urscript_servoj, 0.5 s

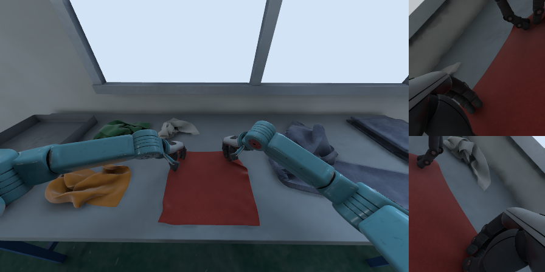R joints 64 29 -54 99 40 -75 29, 592 -105 16, 0 0 -100, 91 42 0, 5, tips 16 37 124, 21 57 125, 4 57 125. L joints 88 39 -89 108 45 -63 58, 563 108 15, 1 0 -100, -94 34 -2, 52, tips 16 -13 124, 21 -80 125, 4 -80 125. Torso joints 204. Base. Head 0 40. Camera 198 0 466, 77 0 -64, 0 -100 0
servoj([1.1211, 0.5096, -0.9403, 1.7258, 0.7035, -1.3005, 0.5053]) # right
rq_move(242) # right
set_thumb([0.016, 0.037, 0.124]) # right
set_index([0.021, 0.057, 0.125]) # right
set_middle([0.004, 0.057, 0.125]) # right
servoj([1.5379, 0.6801, -1.5560, 1.8820, 0.7819, -1.0940, 1.0205]) # left
rq_move(118) # left
set_thumb([0.016, -0.013, 0.124]) # left
set_index([0.021, -0.080, 0.125]) # left
set_middle([0.004, -0.080, 0.125]) # left
set_torso([0.204])
set_base([0.000, 0.000, 0.0000])
set_head([-0.0004, 0.6985])

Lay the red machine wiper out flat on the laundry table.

servoj([1.1326, 0.5619, -0.9026, 1.6306, 0.7838, -1.2314, 0.3818]) # right
rq_move(241) # right
set_thumb([0.014, 0.036, 0.124]) # right
set_middle([0.003, 0.058, 0.126]) # right
servoj([1.5327, 0.6808, -1.5583, 1.8813, 0.7733, -1.0898, 1.0240]) # left
rq_move(116) # left
set_thumb([0.016, -0.013, 0.125]) # left
